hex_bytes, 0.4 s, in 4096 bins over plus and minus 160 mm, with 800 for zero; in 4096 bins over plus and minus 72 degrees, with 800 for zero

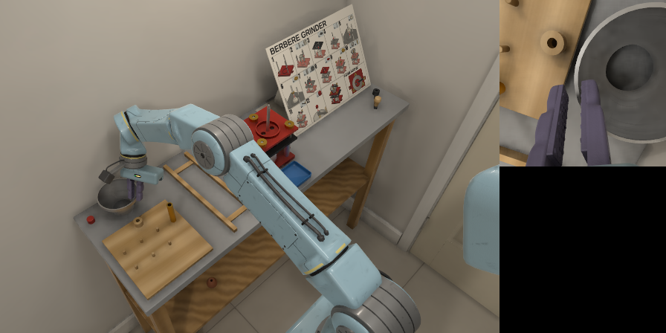R -310 832 650, -12 91 -41, -96 0 28, 13. Base. Camera 1705, 0 74 67, 100 0 0

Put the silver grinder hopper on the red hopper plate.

7E87E7838800800800D1E800800800
